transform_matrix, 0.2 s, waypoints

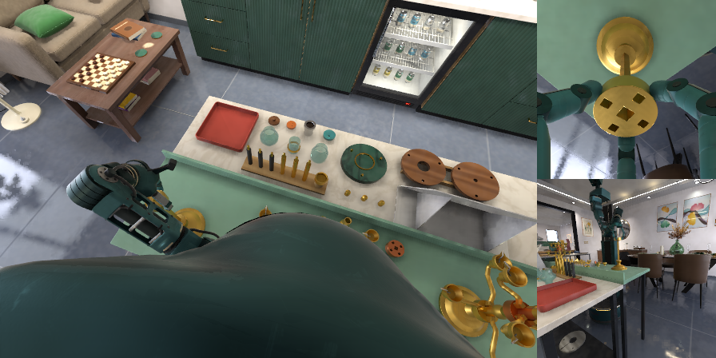R 242 395 1033, -1 0 -100, -95 -30 1, 53, tips 0 -35 152, 29 17 152, -31 18 152. Base. Camera 92 19 1651, 44 13 -89, 28 -96 0
matrix: 0.297 -0.955 -0.013 0.242 -0.955 -0.297 0.000 0.395 -0.004 0.012 -1.000 1.033; gripper: 0.053; thumb: 0.000 -0.035 0.152; index: 0.029 0.017 0.152; middle: -0.031 0.018 0.152
base: 0.000 0.000 0.000

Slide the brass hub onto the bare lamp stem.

matrix: 0.289 -0.957 -0.004 0.242 -0.957 -0.289 0.004 0.394 -0.005 0.003 -1.000 1.029; gripper: 0.039; thumb: 0.000 -0.018 0.147; index: 0.009 0.005 0.144; middle: -0.011 0.003 0.143
base: 0.000 0.000 -0.001
